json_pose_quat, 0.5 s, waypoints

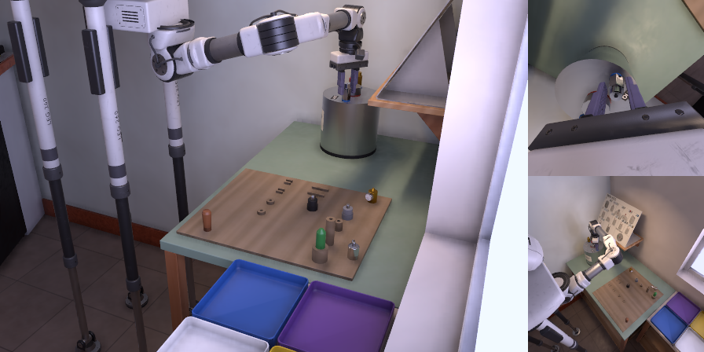R 669 309 226, 0 0 -100, -65 -76 0, 33. Base. Camera 1095 -1257 741, -37 81 -46, 91 41 0
{"arm": {"position": [0.669, 0.309, 0.226], "rotation": [0.000, -0.938, 0.347, 0.001], "gripper": 0.033}, "base": [0.000, 0.000, 0.000]}

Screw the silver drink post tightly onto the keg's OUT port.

{"arm": {"position": [0.670, 0.310, 0.226], "rotation": [0.003, -0.983, -0.182, -0.001]}}
